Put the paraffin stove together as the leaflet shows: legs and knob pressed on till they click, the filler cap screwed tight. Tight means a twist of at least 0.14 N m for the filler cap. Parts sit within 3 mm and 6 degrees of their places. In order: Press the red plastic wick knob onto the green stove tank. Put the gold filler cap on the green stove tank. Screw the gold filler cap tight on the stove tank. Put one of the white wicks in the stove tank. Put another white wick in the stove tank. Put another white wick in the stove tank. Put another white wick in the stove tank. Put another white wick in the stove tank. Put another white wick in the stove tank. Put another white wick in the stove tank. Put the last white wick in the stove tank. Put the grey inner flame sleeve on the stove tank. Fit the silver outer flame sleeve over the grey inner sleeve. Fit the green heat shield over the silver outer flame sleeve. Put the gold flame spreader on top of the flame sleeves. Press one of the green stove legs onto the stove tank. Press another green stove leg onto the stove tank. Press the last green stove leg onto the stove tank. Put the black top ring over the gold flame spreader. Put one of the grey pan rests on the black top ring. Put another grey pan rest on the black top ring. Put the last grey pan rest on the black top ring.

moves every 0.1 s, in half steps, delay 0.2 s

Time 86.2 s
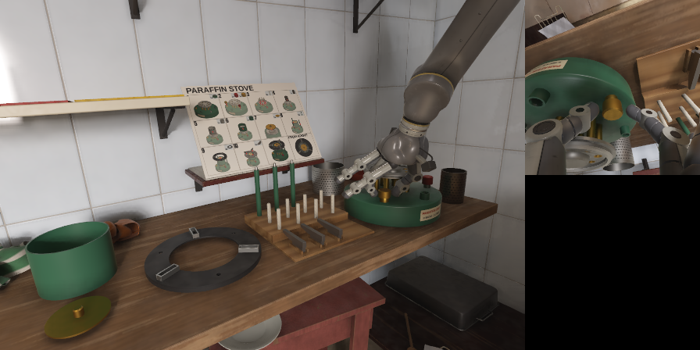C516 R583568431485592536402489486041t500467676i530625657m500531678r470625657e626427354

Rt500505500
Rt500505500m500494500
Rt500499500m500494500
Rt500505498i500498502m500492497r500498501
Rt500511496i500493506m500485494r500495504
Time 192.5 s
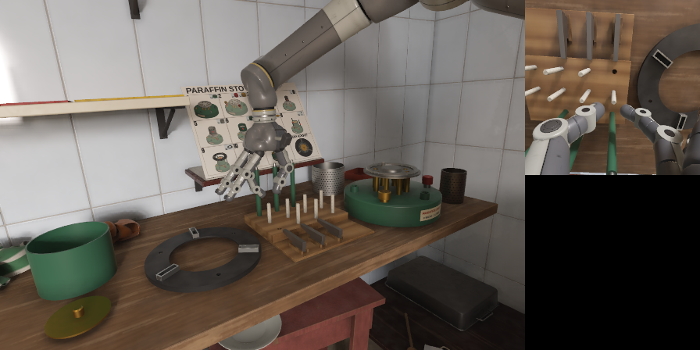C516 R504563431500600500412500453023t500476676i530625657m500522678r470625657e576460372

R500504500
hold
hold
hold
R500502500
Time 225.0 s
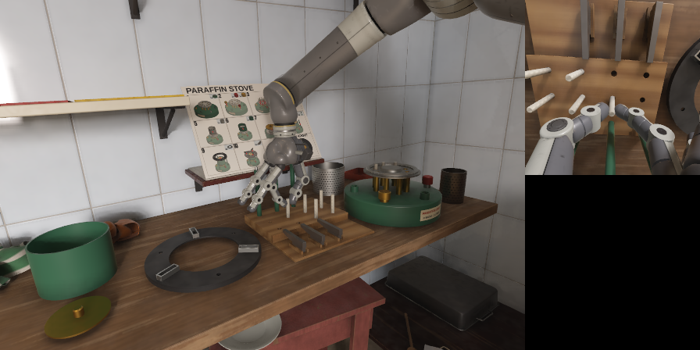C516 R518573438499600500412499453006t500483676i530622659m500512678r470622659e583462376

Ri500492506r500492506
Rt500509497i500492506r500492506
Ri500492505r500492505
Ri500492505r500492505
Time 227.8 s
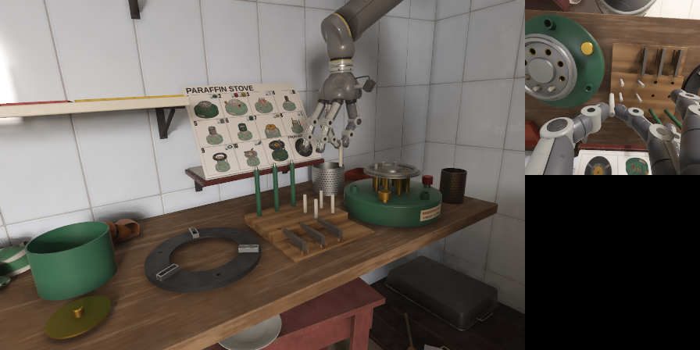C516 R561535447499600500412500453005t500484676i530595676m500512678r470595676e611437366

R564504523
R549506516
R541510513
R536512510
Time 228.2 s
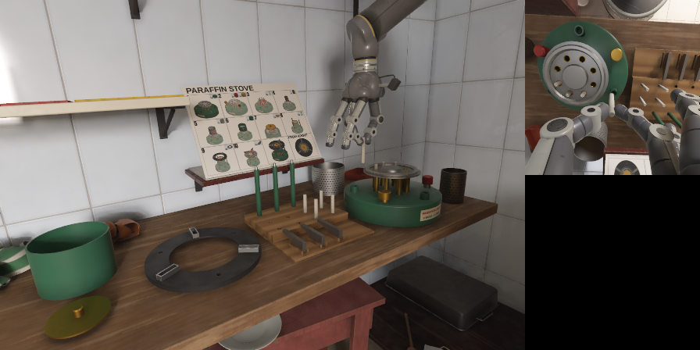C516 R577535452499600500412500453005t500484676i530595676m500512678r470595676e617437367

R531512508
R522510502
R515506501
R510502503
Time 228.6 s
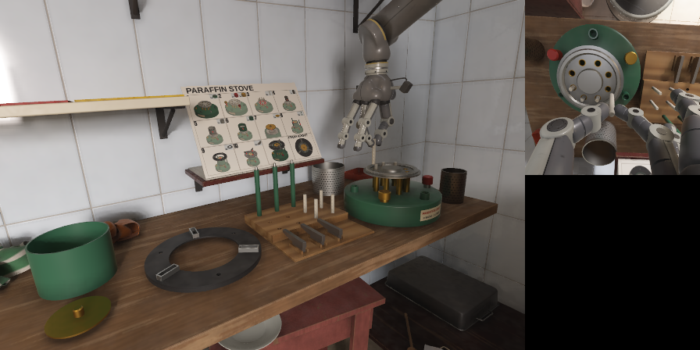C516 R584538454500600500412500453005t500484676i530595676m500512678r470595676e620438367

hold
hold
hold
R499500498
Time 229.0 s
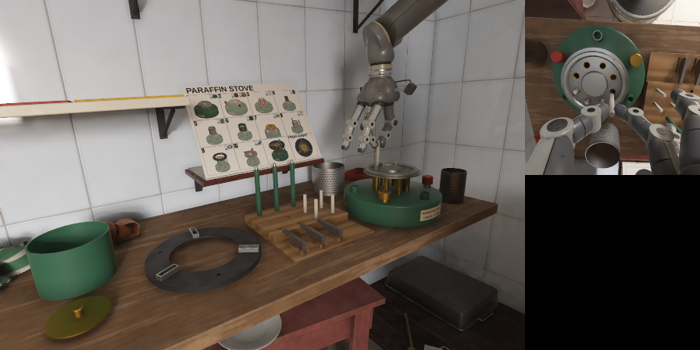C516 R586538455500600500412500453005t500484676i530595676m500512678r470595676e620438368

R501504497
R499508498
R499510498501500502500
R499510498
R501510497501500502500
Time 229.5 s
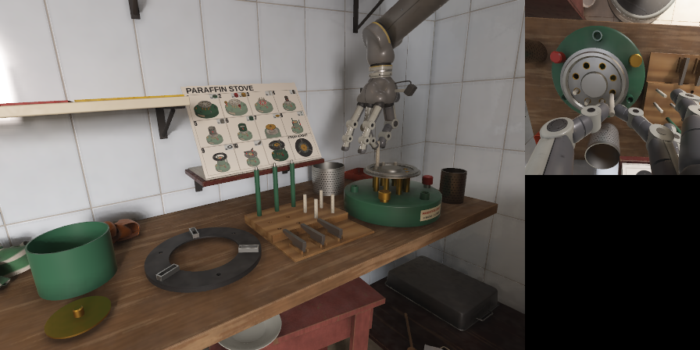C516 R586540454500600500412500453005t500484676i530595676m500512678r470595676e621438368

R499512498
R500512500
R499512498
R499510498
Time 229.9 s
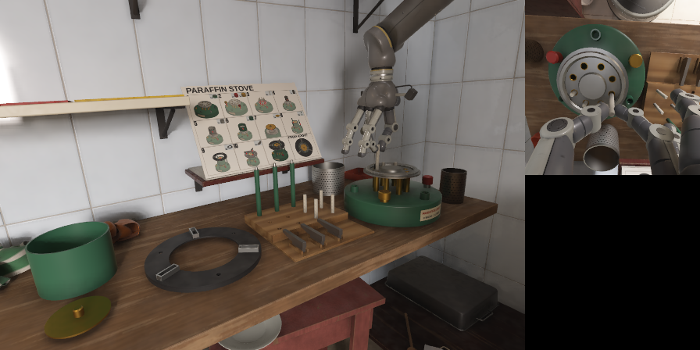C516 R586542454498600501412499453005t500484676i530595676m500512678r470595676e621438368

R500510500
R501512502
R500512500
R502510499
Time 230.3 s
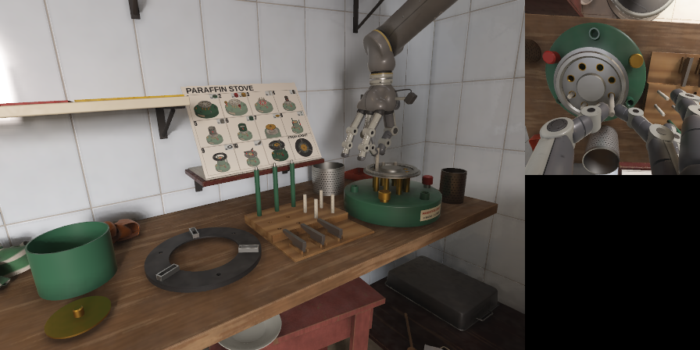C516 R586545454498600501412499453005t500484676i530595676m500512678r470595676e621439369

R501510497
R500510500
R500512500
R500510500
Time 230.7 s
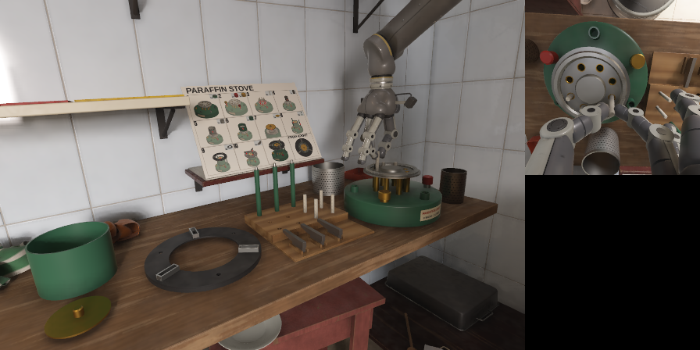C516 R586547454498600501412499453005t500484676i530595676m500512678r470595676e621440369

R500510500
R498508501
R500508500
R500506500
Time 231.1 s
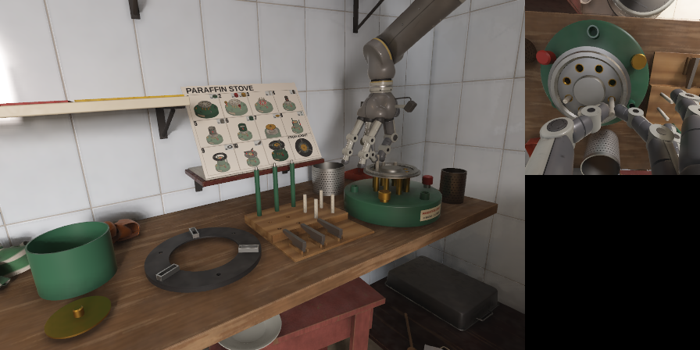C516 R586549454498600501412499453005t500484676i530595676m500512678r470595676e621441370

Rt500510496m500486494
hold
hold
Rt500506498m500491497
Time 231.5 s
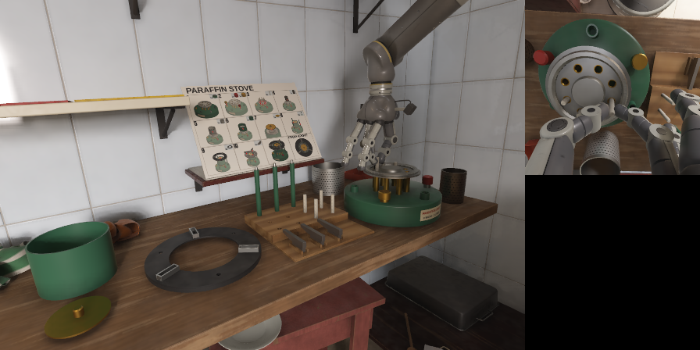C516 R586551454498600501412499453005t500484676i530595676m500512678r470595676e621441370

Rt500501499m500498499
Rt500499500m500501500
Rt500497500m500502499
Rt500496500m500503499
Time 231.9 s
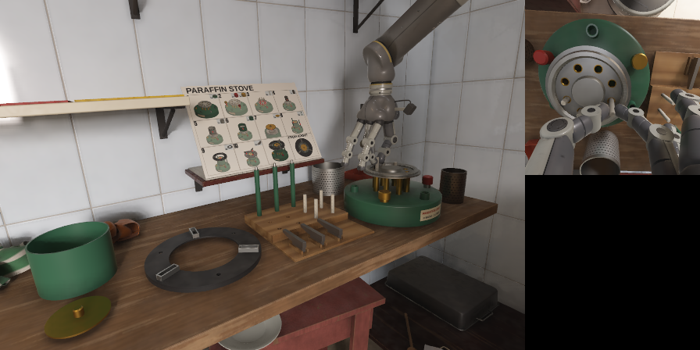C516 R586550454498600501412499453006t500483676i530595676m500513679r470595676e621441370

Rt500494500i500504498m500506500r500504498
Rt500493500i500515492m500509500r500516491
Rt500496500i500520489m500507500r500522487
Ri500520488r500521486
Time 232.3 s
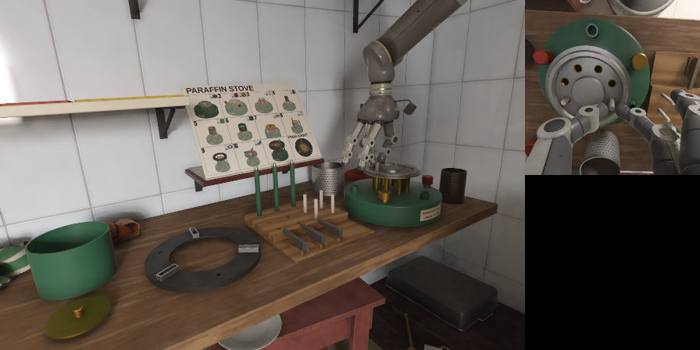C516 R586550454498600501412499453015t500479676i530597675m500517678r470597676e621441370

Rt500499500i500515489r500515489
Ri500510492r500509493
Rr500505496
Ri500505496r500502498
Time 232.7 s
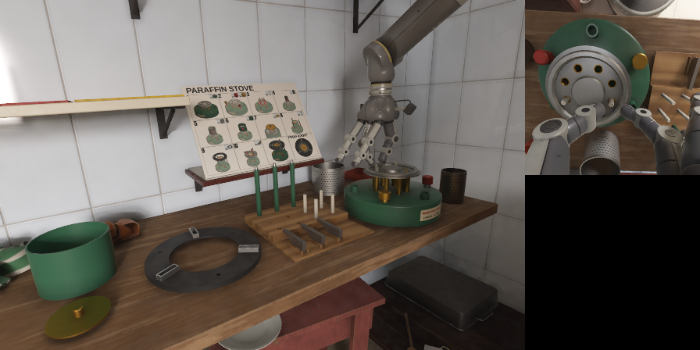C516 R586550454498600501412499453024t500476676i530619662m500523678r470621660e621441370

Ri500503497
Rr500502498
Ri500503497r500505496
hold
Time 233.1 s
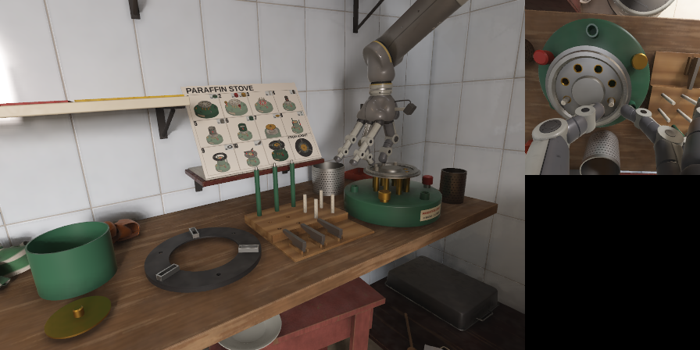C516 R586550454498600501412499453024t500475676i530622659m500523678r470621660e621441370

R500498500r500503497
R500492500
R497486497
R493480492
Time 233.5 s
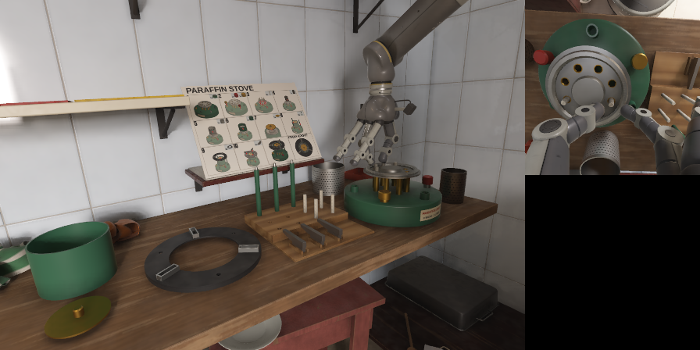C516 R586550454498600501412499453024t500475676i530622659m500523678r470625657e621441370

R483478483
R464480466
R447486454
R431498447499500498500
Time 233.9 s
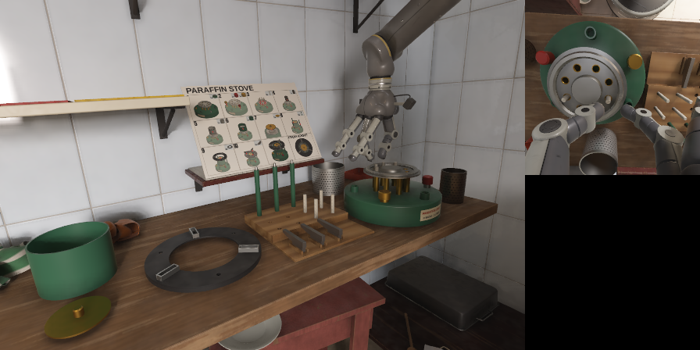C516 R583546451498600501412499453024t500475676i530622659m500523678r470625657e620437367

R423512447
R421520455
R422522463
R420526468
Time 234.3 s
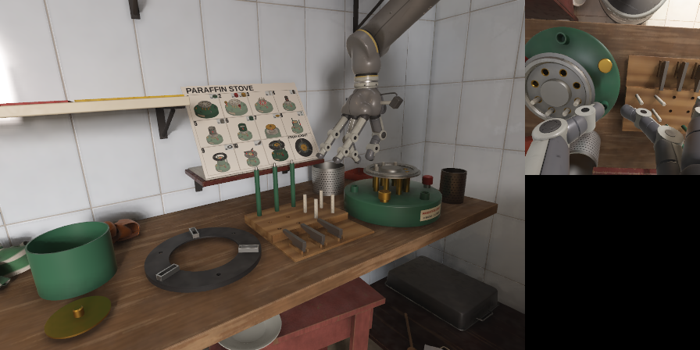C516 R567547440499600501412500453024t500475676i530622659m500523678r470625657e613435364

R419530472
R423532482
R431534492
R442538500
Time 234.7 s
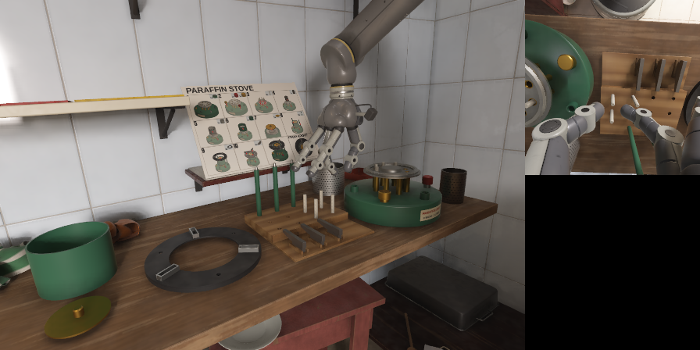C516 R550553433499600500412500453024t500475676i530622659m500523678r470625657e604438366

R455540504
R472536504
R485528501
R496518500
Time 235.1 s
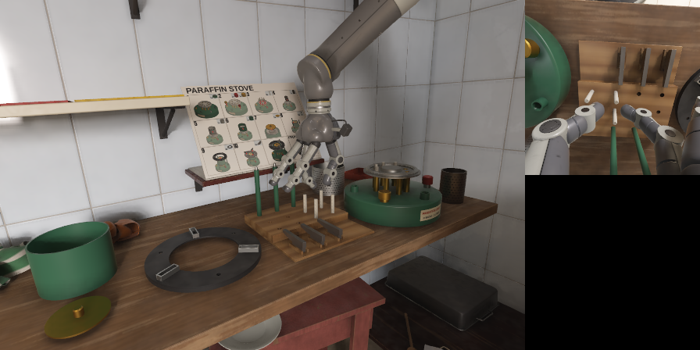C516 R538561433499600500412500453024t500475676i530622659m500523678r470625657e597445370

R498510501
hold
hold
hold
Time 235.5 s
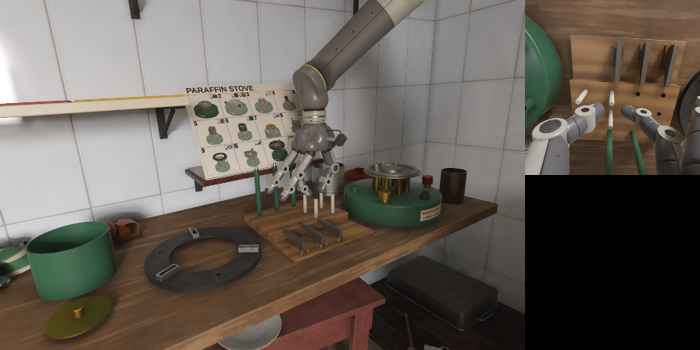C516 R536565433499600500412499453024t500475676i530622659m500523678r470625657e596447371

R502500499
R502502499
R500506500
R500510500
R503510501
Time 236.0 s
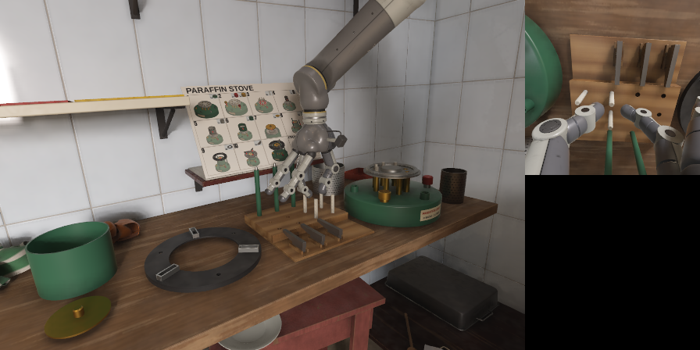C516 R537565433499600501412499453024t500475676i530622659m500523678r470625657e596447371

R503510501
R502510499
R500512500
R500512500
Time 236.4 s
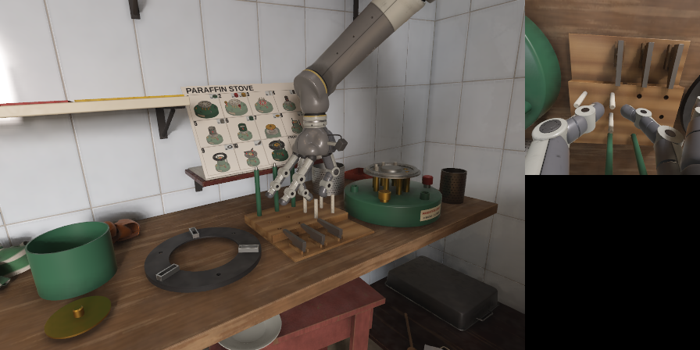C516 R537568433499600501412499453024t500475676i530622659m500523678r470625657e596448372

R501510502
R503510501
R500510500
R500512500
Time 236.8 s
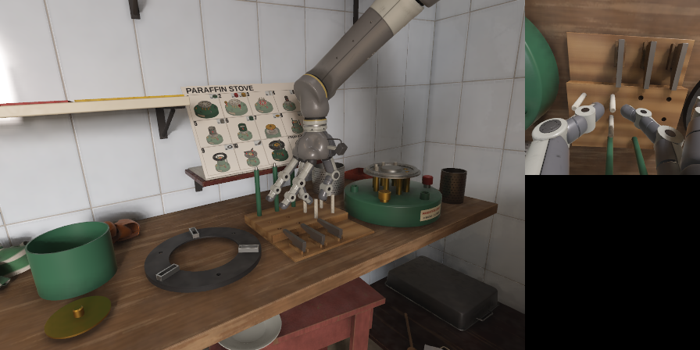C516 R537570434499600501412499453024t500475676i530622659m500523678r470625657e596449373

R500510500
R503506501
hold
hold
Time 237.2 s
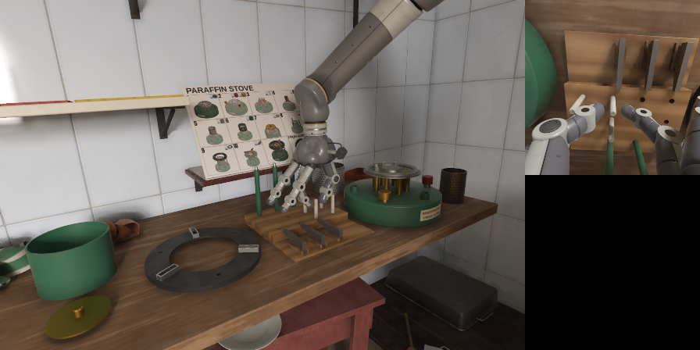C516 R537572434499600500412499453024t500475676i530622659m500523678r470625657e595450374

hold
Rt500505500i500502498m500495500
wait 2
Rt500505500i500503497m500495500
Rt500505500m500495500
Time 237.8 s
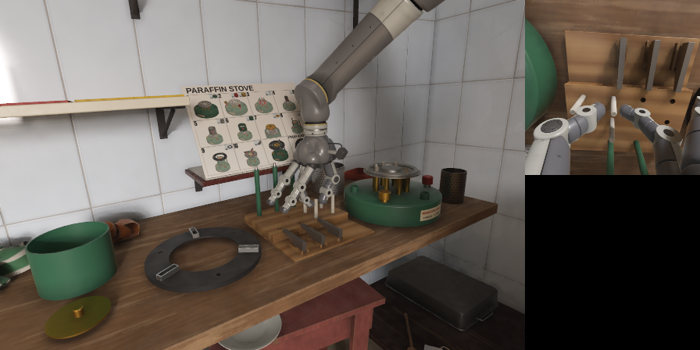C516 R537572434499600501412499453018t500478676i530622660m500520678r470625657e595450374

hold
Rt500505500m500495500
Rt500499500m500499500
Rt500503499i500503497m500494498r500498502
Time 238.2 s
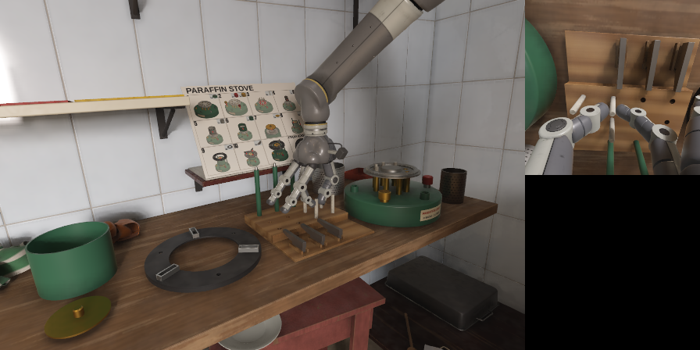C516 R537572434499600501412499453008t500483676i530621660m500515678r470625657e595450374

Rt500506497i500499501m500489495r500493506
Rt500510496i500495504m500486494
Rt500509496i500492506r500492506
Rt500509496i500492506m500487494r500492506
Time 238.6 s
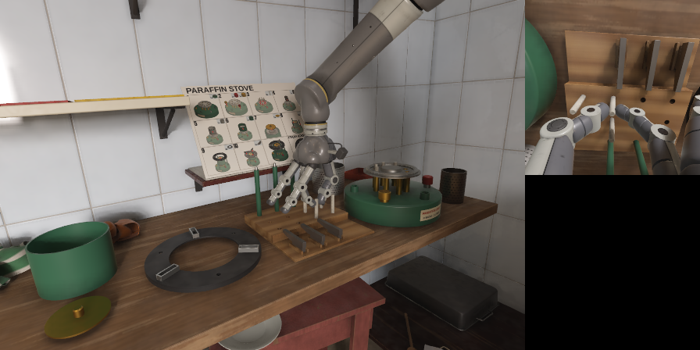C516 R537572434499600501412499453006t500484676i530619662m500513678r470621660e595450374

Rt500509497i500492506r500492506
Ri500492505r500492505
Ri500495503r500492505
Rr500492505
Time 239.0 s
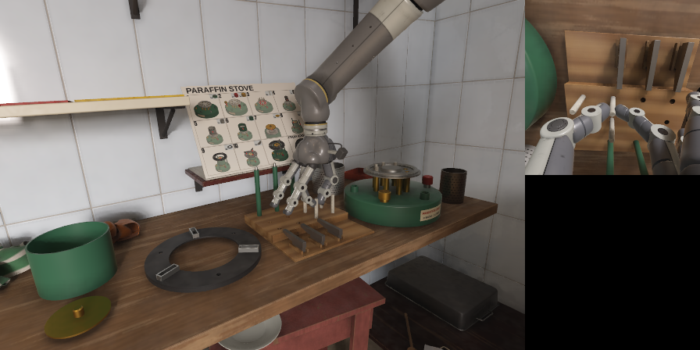C516 R537572434499600501412499453005t500485675i530612668m500513677r470613666e595450374

Ri500496502r500492505
Ri500495503r500492505
hold
R500496500i500495502r500496502
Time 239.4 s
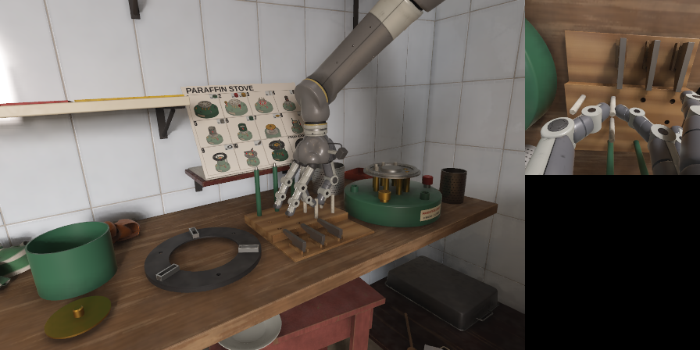C516 R537572434499600501412499453005t500485675i530605672m500513677r470603673e595450374

R500490500
R500480500
R500472500i500496502r500499500
R498462501497500499500
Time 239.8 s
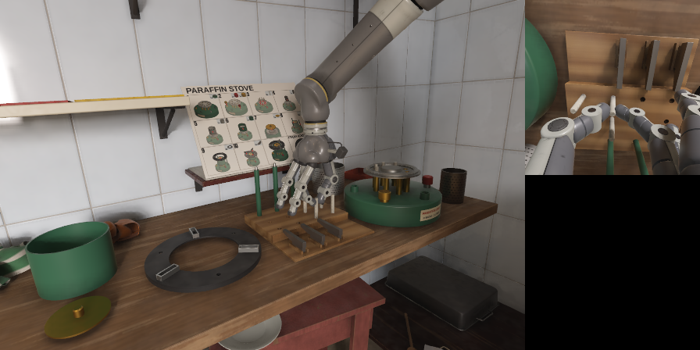C516 R537571434499600501412499453005t500485675i530599675m500513677r470597676e596449373

R498454501r500498501
R498446501
R504440500
R513436501
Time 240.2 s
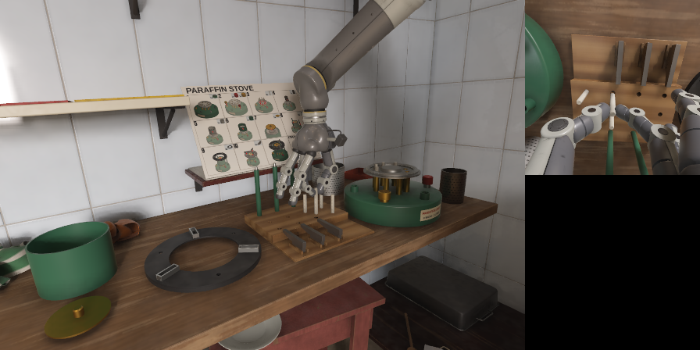C516 R537563434499600500412499453005t500485675i530596676m500513677r470596676e596447371

R527436503
R543438506
R560442506
R576450508
